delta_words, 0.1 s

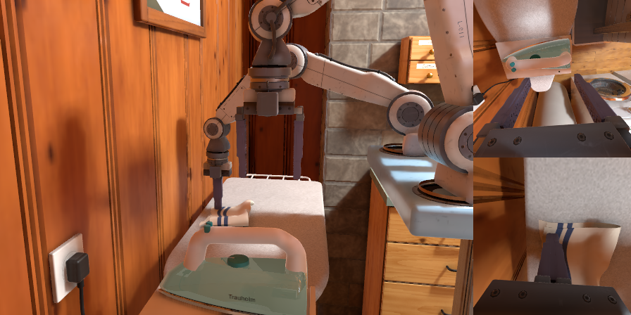R -57 421 1228, 0 100 0, 98 0 -17, 0. L 56 172 681, 2 100 -1, 98 -2 -18, 80. Camera 1319, 0 21 98, 100 0 0

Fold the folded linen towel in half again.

R left 3 away 11 tipaway 0 L right 0 tipaway 0
